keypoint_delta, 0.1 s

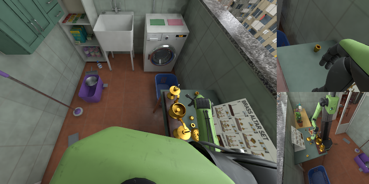R 419 672 270, -3 100 6, 79 -2 61, 53, tips 15 13 124, 23 80 126, 6 81 125, -10 40 66. Base. Camera 886, 0 88 48, 100 0 0

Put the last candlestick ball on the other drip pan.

R523530463499500513499500497t500500500i500500500m500500500r500500499 B500500500
